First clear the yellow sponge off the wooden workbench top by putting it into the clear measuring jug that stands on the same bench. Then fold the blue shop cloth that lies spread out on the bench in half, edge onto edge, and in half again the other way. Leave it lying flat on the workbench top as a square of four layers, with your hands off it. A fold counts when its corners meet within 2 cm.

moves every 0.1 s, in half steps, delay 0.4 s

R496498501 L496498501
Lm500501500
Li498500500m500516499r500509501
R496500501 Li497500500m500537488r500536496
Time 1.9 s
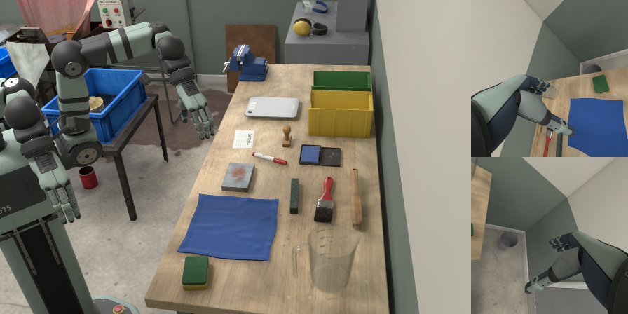C534 R400656437500600500554500416081t513490603i518589604m503590605r489590602e322618468 L463655504499600500446499584081t513510603i518411604m503411605r489410602e389610523

Li496500500m501547468r502553473
Li497500500m502535463r502543457
Lm501515474r502520463
hold
Lm500501495r500501494
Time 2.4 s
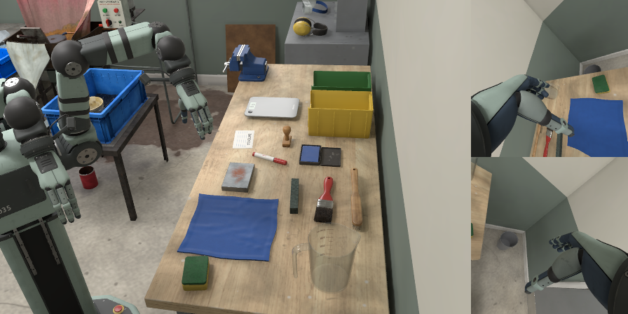C534 R400656437500600500554500416081t513490603i518589604m503590605r489590602e322619468 L462655504499600500446499584068t513510603i515411604m504448592r489447596e389610523

Lm500500496r500500496
R496494501 L496494501r500499496
R496484501e502486500 L496484501e502486500
R496470501e502470498 L496468501e502468498
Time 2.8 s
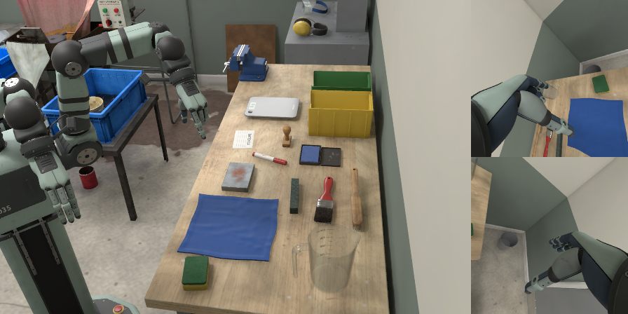C534 R400656437500600500554500416081t513490603i518589604m503590605r489590602e322619468 L462655504499600500446499584061t513511603i513411604m505463566r491467560e389610523

R496456501e502460500 L496456501e504458499
R496446501e505460507 L496446501e503458506
R496448501e505460507 L496448501e503458506
R496452503e505460503 L496452503e503458504
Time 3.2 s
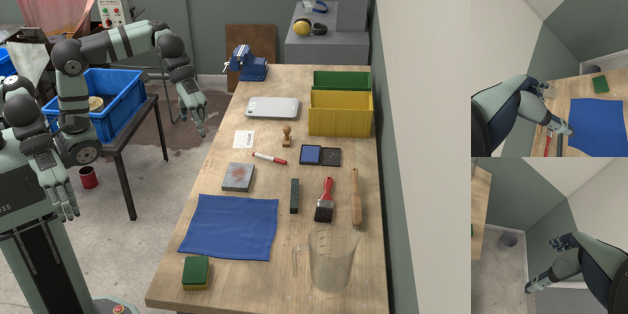C534 R400652437500600500554500416081t513490603i518589604m503590605r489590602e322615468 L463651504499600500446499584061t513511603i513411604m505463563r491466555e389607523

R496458503e504460499 L496456501e504458499
R496458501e502460500 L496454501e504458499
R496460499e502460498 L496458501e504460497
R496456501e502460500 L496458501e502460500
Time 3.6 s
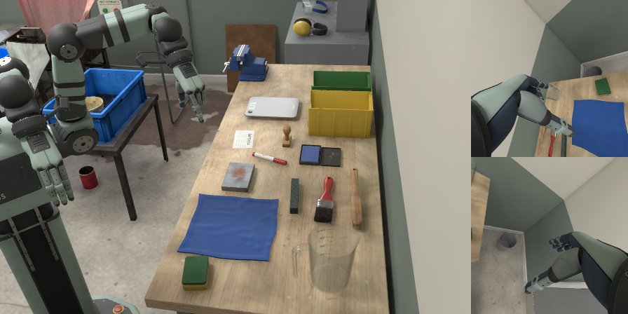C534 R400643437500600500554500416081t513490603i518589604m503590605r489590602e322608469 L462642504499600500446499584061t513511603i513411604m505463563r491466555e389600524

R496458501e502460500 L496458501e502460500
R496458501e502460500 L496458501e502458500
R496466501e501460494 L496466501e503460493
R496480501e500470492 L496478501e502470491
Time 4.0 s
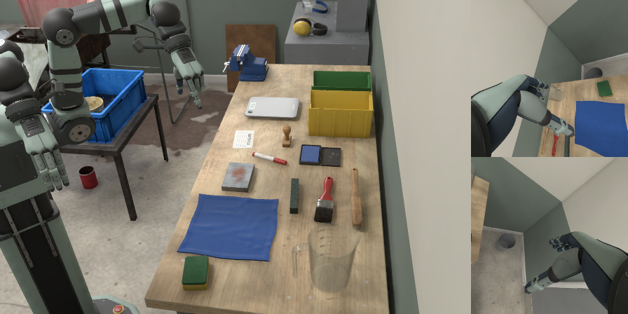C534 R400634437500600500554500416081t513490603i518589604m503590605r489590602e322599469 L462633504499600500446499584061t513511603i513411604m505463563r491466555e390591524

hold
hold
hold
hold
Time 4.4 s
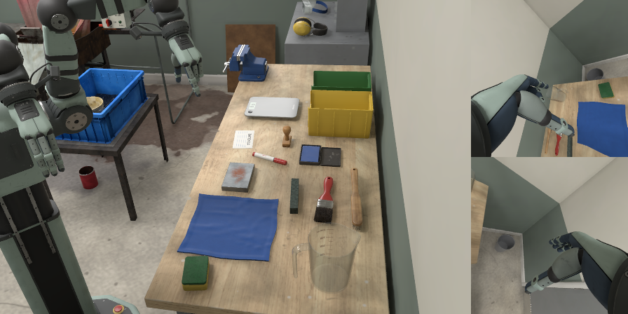C534 R400626437500600500554500416081t513490603i518589604m503590605r489590602e322590469 L462625504499600500446499584061t513511603i513411604m505463563r491466555e389582524

hold
L496498501
L499504494498500500500
L504514487496500503500
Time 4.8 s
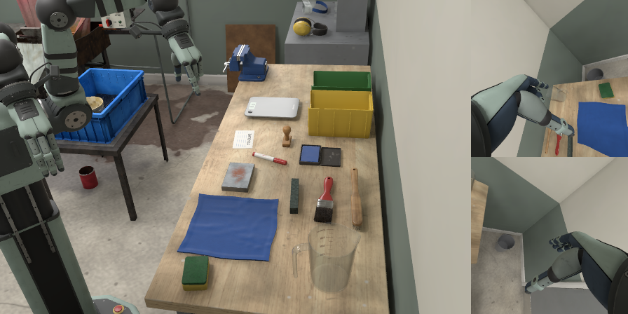C534 R400626437500600500554500416081t513490603i518589604m503590605r489590602e322588468 L463625504499600500446499584061t513511603i513411604m505463563r491466555e389580523

L510528478495500507500
L515542471494502509500e533508500
L517556462490502514500e539512503
L518570454489500516500e547516499
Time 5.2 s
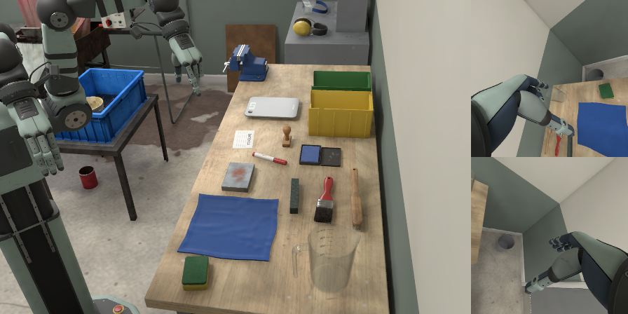C534 R400625437500600500554500416081t513490603i518589604m503590605r489590602e322588468 L463626503499600499446500584061t513511603i513411604m505463563r491466555e390580523

L518582446487498519500e552520496
L513596441486496521500e558526495
L509608437484494521500e564532496
L502616435484492523500e567538498
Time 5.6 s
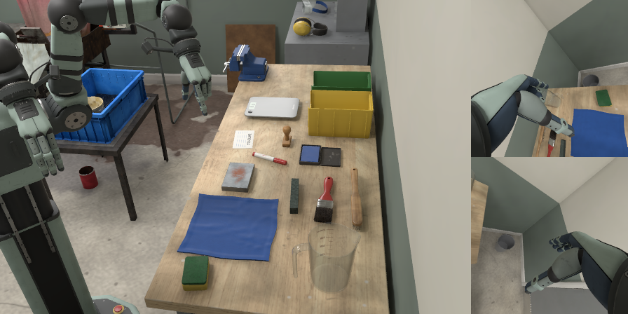C534 R400626437500600500554500416081t513490603i518589604m503590605r489590602e322588468 L467638494488599493446500584061t513511603i513411604m505463563r491466555e398583522

L494624434484490525500e571546501
L482632436485486527500e574552502
L473634440487482529500e572558505
L461632444489480529500e571566509
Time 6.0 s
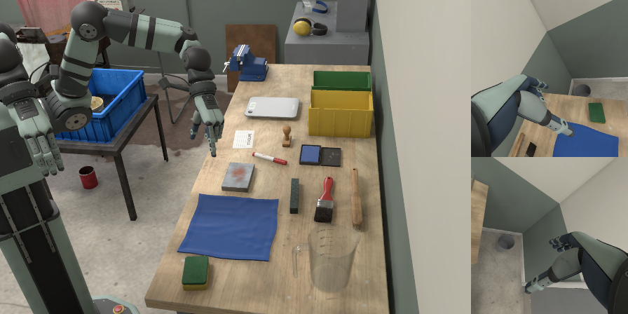C534 R400625437500600500554500416081t513490603i518589604m503590605r489590602e322588468 L469658482474595483444500583061t513511603i513411604m505463563r491466555e408587522

L450626448489478527500e566570514
L441620454490478524500e563576519
L436608461494476523500e557578524
L435592467496476521500e550578529
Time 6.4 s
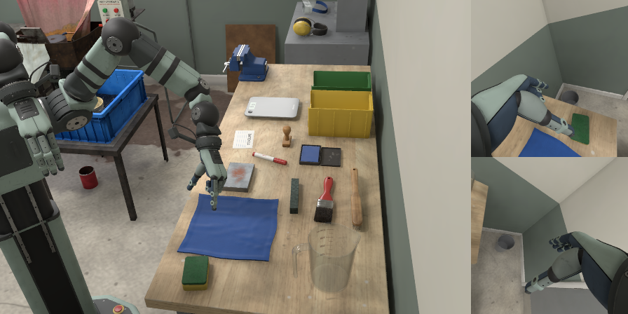C534 R400625437500600500554500416081t513490603i518589604m503590605r489590602e322588468 L465687468457585470436494576061t513511603i513411604m505463563r491466555e423598522

L436578475497476519500e543578535
L440564483499476516500e536578540
L447548488500476512500e529576545
L458532494501476508500e522572551
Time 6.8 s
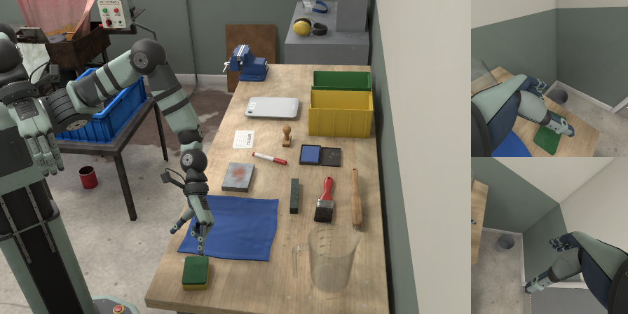C534 R400625437500600500554500416081t513490603i518589604m503590605r489590602e321588468 L451714457447573456425484564061t513511603i513411604m505463563r491466555e439618528

L472518501501478504500e514566554
L486508511502478500500e506562556
L497502517503478495500e501556559
L506494523504478491500e496546556
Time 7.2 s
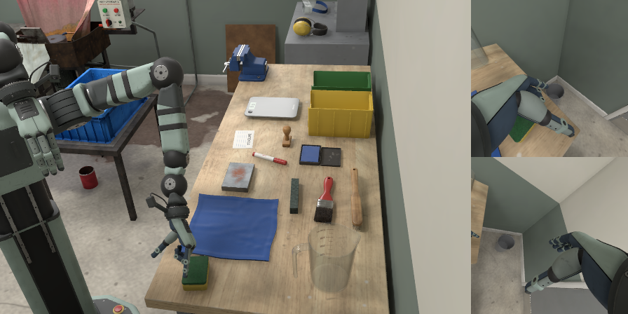C534 R400625437500600500554500416081t513490603i518589604m503590605r489590602e322588468 L441724454448568448417476551061t513511603i513411604m505463563r491466555e444630535

L516488532504478489500e492536554
L523484536506480489500e488530553
L530484539506482487500e487526551
L532482543505482485500e485520548
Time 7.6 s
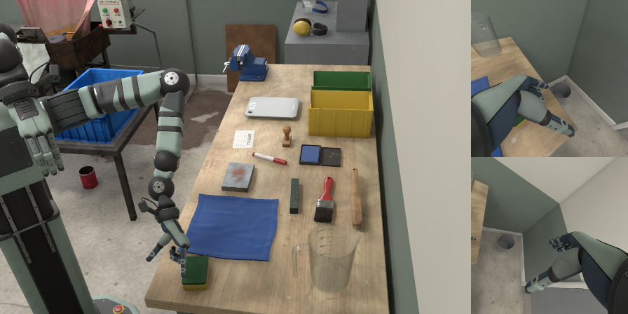C534 R400625437500600500554500416081t513490603i518589604m503590605r489590602e322589468 L439726456458569441410477536061t513511603i513411604m505463563r491466555e446644548

L533480545507484484500e481514542
L532478543507484484500e485510537
L528480542508486486500e484508532
L523482536506488487500
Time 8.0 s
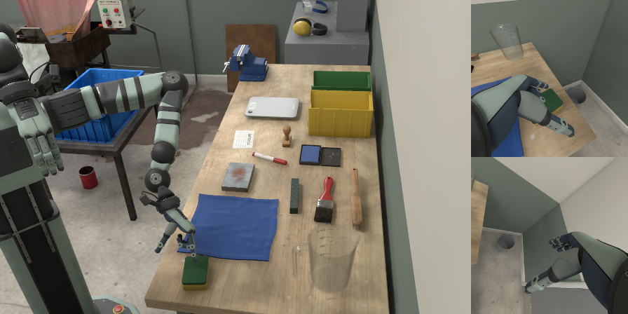C534 R400625437500600500554500416081t513490603i518589604m503590605r489590602e322588468 L446723464474575439404485522061t513511603i513411604m505463563r491466555e444651560

L520486531506490489500
L515488524504494491500
L509490517503496495500
L501494508502498498500
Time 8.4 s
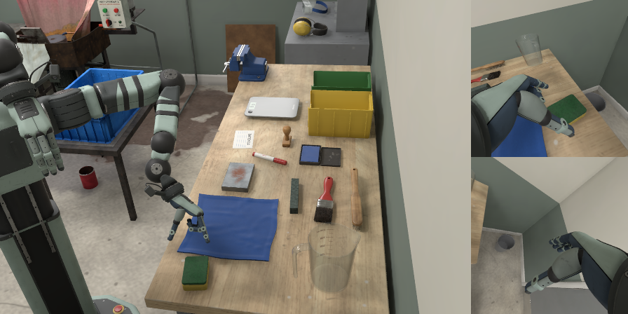C534 R400625437500600500554500416081t513490603i518589604m503590605r489590602e322588468 L454720473489580441401494510061t513511603i513411604m505463563r491466555e440654568

hold
hold
L498498500
hold
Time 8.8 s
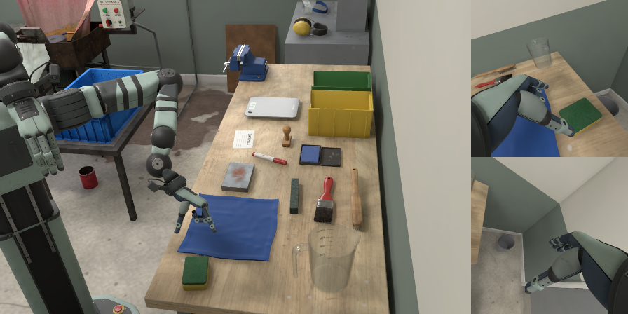C534 R400625437500600500554500416081t513490603i518589604m503590605r489590602e322588468 L457717478496582443400500505061t513511603i513411604m505463563r491466555e438655573

L498506498t500497501i500503501
L495524497
L495544493500498500500t500483504i500517504m500500498r500500499
L496562491t500499500i500502500m501500500r501500500
L496568489500498498500t500501500r500500501
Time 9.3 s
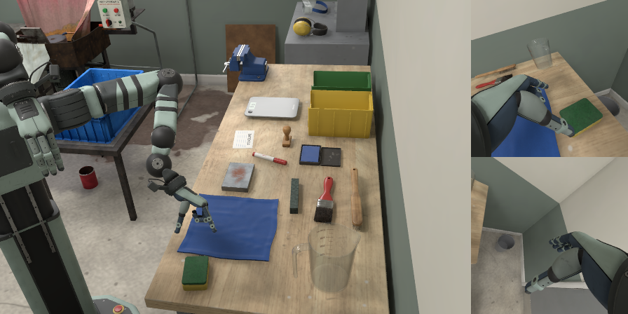C534 R400625437500600500554500416081t513490603i518589604m503590605r489590602e322588468 L457718478497582443400500505061t513511603i513411604m505463563r491466555e438655573

L495560487m500500501r500500501
L495548485
L495540483
L495534483
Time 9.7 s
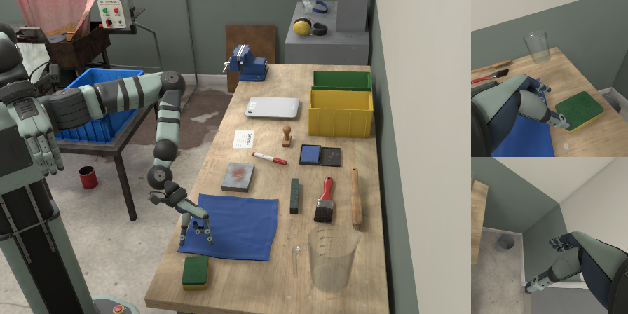C534 R400625437500600500554500416081t513490603i518589604m503590605r489590602e322588468 L457731476498582443400500504050t513504605i513420606m506463562r492466555e442655565

L497530482
L497522486
hold
hold
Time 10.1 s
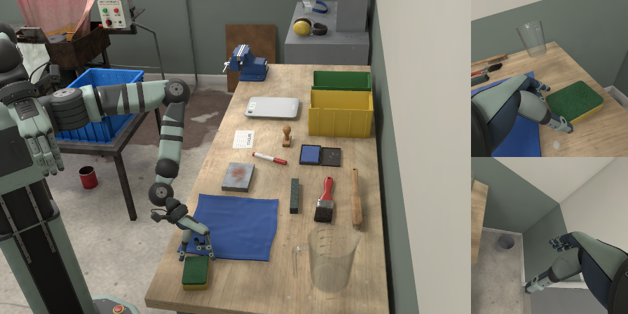C534 R400625437500600500554500416081t513490603i518589604m503590605r489590602e322588468 L457740472498582443400500504053t513506605i513419606m505463563r492466556e445655556

hold
hold
Lt500497500i500499499
Lt500494500i500502499
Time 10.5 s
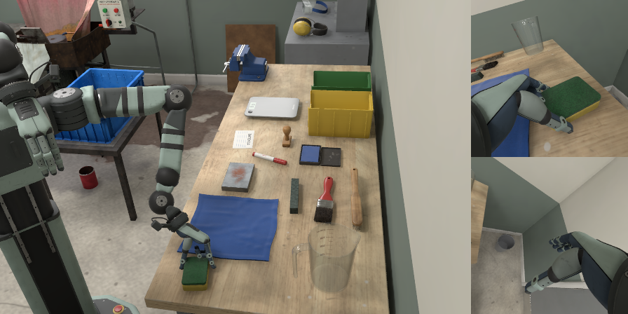C534 R400625437500600500554500416081t513490603i518589604m503590605r489590602e322588468 L457743470498582443400500504053t513506605i513419606m505463563r492466556e446657549

Lt500491500i500506499
Lt500489500i500505499
Lt500488500
Lt499489500i499505499
Lt499489500i499508500
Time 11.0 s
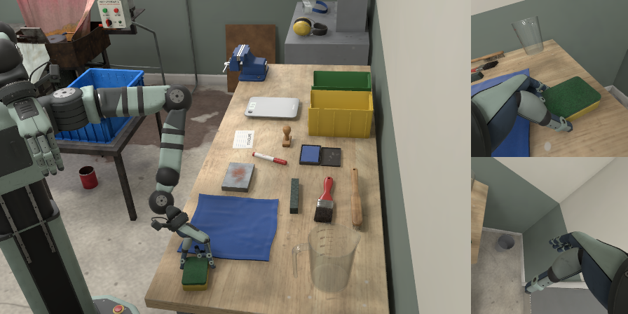C534 R400625437500600500554500416081t513490603i518589604m503590605r489590602e322588468 L456743470498582443400500504049t513504605i513421607m505463563r492466556e446657549

Li500510500
Lt500498500i501502500m500500499r500500499
Lt500493500i501506500m500500497r500500498
Lt500492499i500507499r500500497
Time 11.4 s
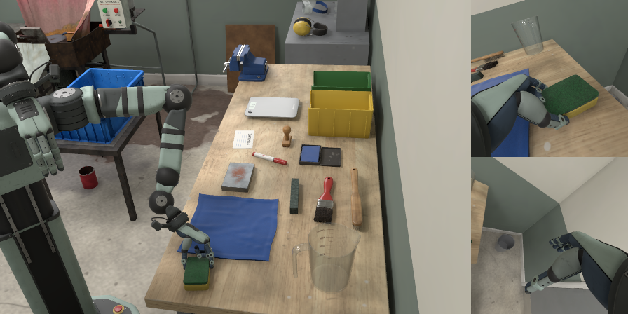C534 R400625437500600500554500416081t513490603i518589604m503590605r489590602e322588468 L456743470498582443400500504036t513494605i513427606m505463563r492466556e446657549

Lm500500497
Lt500491499i500508499m500500497r500500498
Lt500490499i501509499r500500498
Lt500490499m500500497r500500498
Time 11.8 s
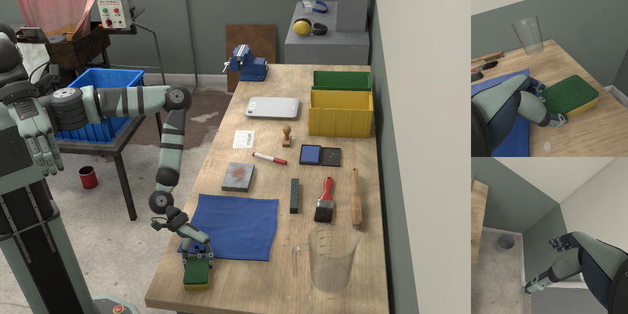C534 R400625437500600500554500416081t513490603i518589604m503590605r489590602e322588468 L456743470498582443400500504034t513493605i513429606m505463562r492466555e446657549

Lt500490499r500500498
Lt500490499i500508499m500500498r500500498
L496498501m500500498r500499498
Lt500490499i501508499m500500498r500499498
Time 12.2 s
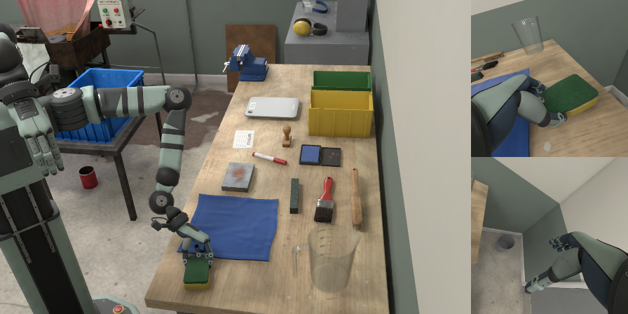C534 R400625437500600500554500416081t513490603i518589604m503590605r489590602e322588468 L456743470498582443400500504029t513489604i513433605m505463558r492466552e446657549

Li501508499m500500498r500499498
Lm500500498
L496496501i500508499r500499499
L496494501t500491499
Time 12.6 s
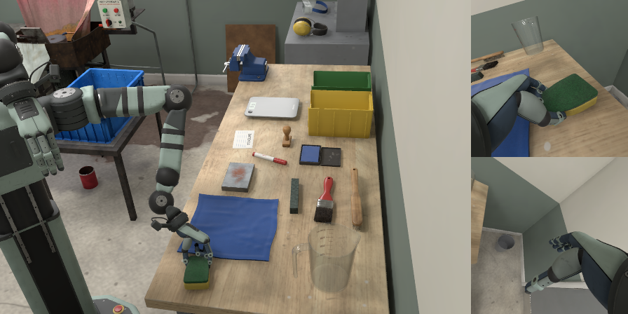C534 R400625437500600500554500416081t513490603i518589604m503590605r489590602e322588468 L456743470498582443400500504026t513487604i512435605m505462555r492466549e446657549

L498478500503502495500
L498456500509504492500
L498428498514508487500t500491499
L500406498519512482500i501508500
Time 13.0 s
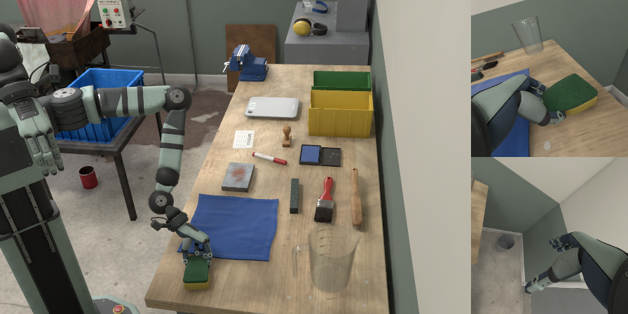C534 R400625437500600500554500416081t513490603i518589604m503590605r489590602e322588468 L456743470498582443400500504025t513486604i513436605m505462553r492464547e446657549

L511398496523514479500
L526398497525514479500t500490499i501508499
L544406498524514477500t500491499
L560414497524514477500t500493499i501506499
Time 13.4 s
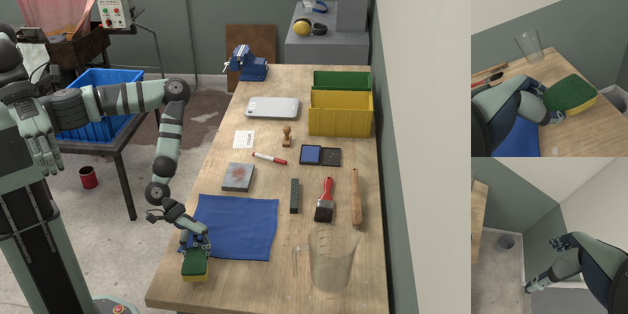C534 R400625437500600500554500416081t513490603i518589604m503590605r489590602e322588468 L457729470502587451401509510024t513486604i512436605m505462553r492464547e445652555

L573426497525514479500t500494499i501504499m500501502r500500502
L579432497523514479500t500495500i500503500m500501503r500501503
L583436499523512479500i500505500m500501503r500501503e500490498
L583438497523512479500t500490499i500509499e500490492
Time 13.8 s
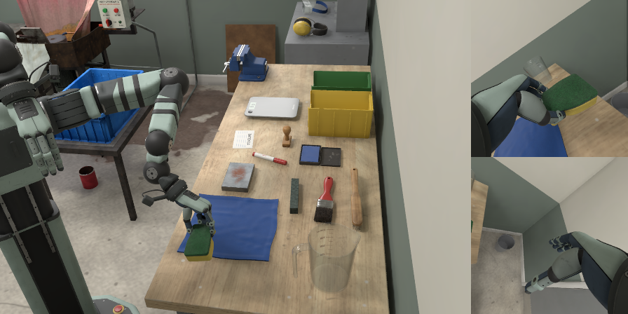C534 R400625437500600500554500416081t513490603i518589604m503590605r489590602e322588468 L464712470512592464405521522023t513485605i513437605m505462553r492464547e445646555

L583442497523514479500t500488498i501511498m500500499r500500499
L587444496520514478500m500500498
L591454497520514478500t500492499i501507499r500499498
L595466498522514478500t501495499i501504500r500499500
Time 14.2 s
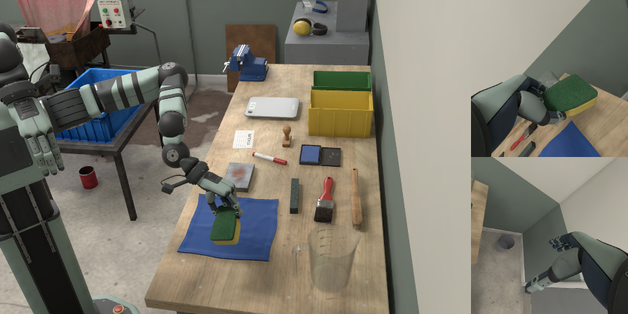C534 R400625437500600500554500416081t513490603i518589604m503590605r489590602e322588468 L483698470523595478411529535026t513487605i512434606m505463556r492465550e444643555

L597480498522514478500t500496499m500500501r500500501
L599490498522514478500i500503500m500500502r500501502
L599498498522514478500t500492499i500507499r500501502
L599502498522514478500t501488499i501510499m501500500r500501500
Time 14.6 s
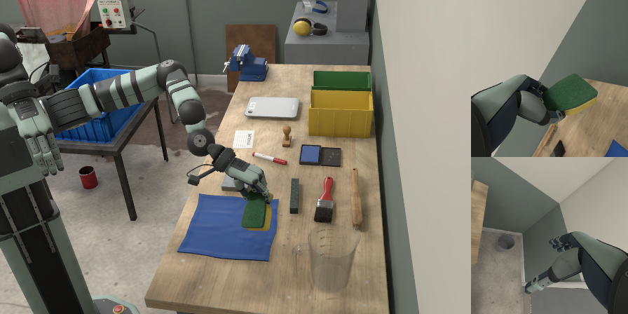C534 R400625437500600500554500416081t513490603i518589604m503590605r489590602e322588468 L503687469536593490421536550023t513485605i512437605m505463555r492465549e445640553

L595502498521512480500m500500498r500499498
L589502498519512480500i501510498
L569502497515510483500t500492499i500508499m500500498
L545500500510508488500t500494499i500506499
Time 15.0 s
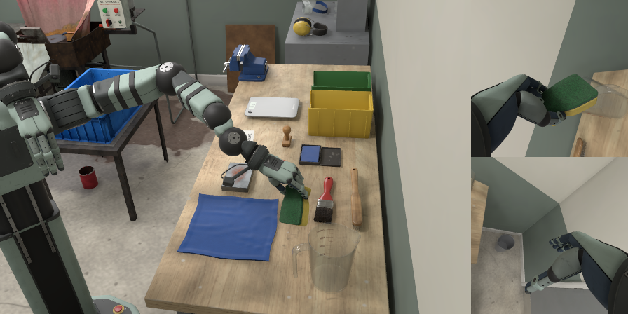C534 R400625437500600500554500416081t513490603i518589604m503590605r489590602e322588468 L526686469549587501433538564025t513487604i512435605m505463557r492465551e446637543

L520498500t500495499i501504499m500500501r500500501
Lt500495499i501504499m500500502r500501502
Lt500495500i501504500m500500503
Lt500491499i500508499r500501502
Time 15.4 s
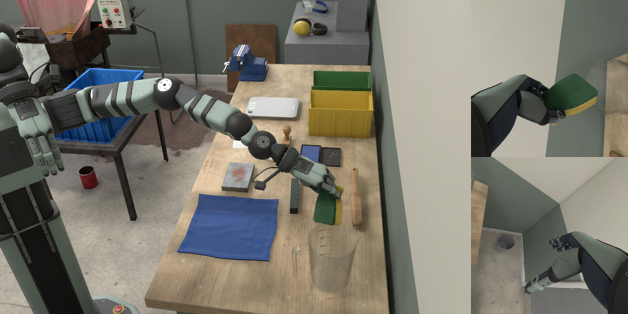C534 R400625437500600500554500416081t513490603i518589604m503590605r489590602e321588468 L544687468560580507443536573022t513485605i512437605m505463555r492464548e446640527

Lt501488499i501511499m500500499r500500499
Lt501488498m500500498
R496500501 L494498501r500500498
L492498501t500492499i500507499m500500498r500499498
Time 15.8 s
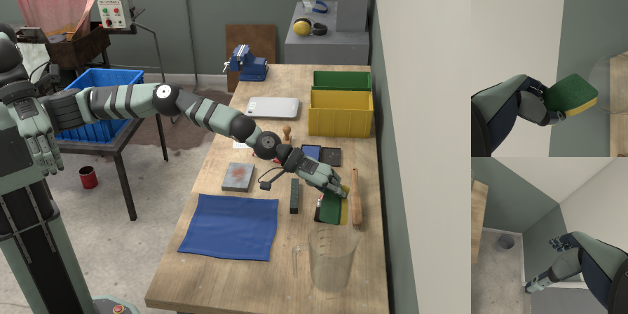C534 R400625437500600500554500416081t513490603i518589604m503590605r489590602e321588468 L546686468561579507444537574026t513487605i513434605m505463557r492465550e446643523

Lt500494499i500505499m500500499r500499499
Lt500495499i500504499m500500501r500500501
Lt500496500i501504500r500501502
Li501504500m500501503r500501503
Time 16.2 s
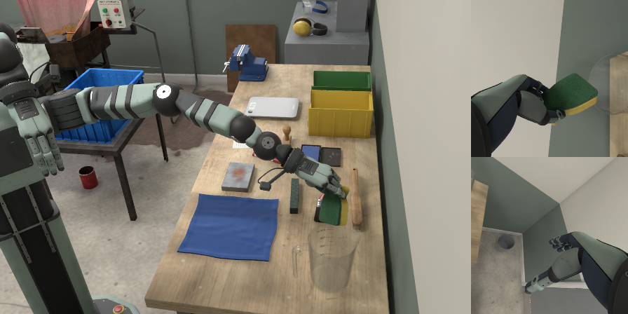C534 R400625437500600500554500416081t513490603i518589604m503590605r489590602e321588468 L546687468561579507444537574022t513484605i513437605m505463556r492465549e446643523

L493504495504500497500t500492499i501508499
L491518483511500492500t501488498i501511498m500500499r500499500
L487534474516500487500t501487498i501512498r500499498
L486546466517500485500m500500497
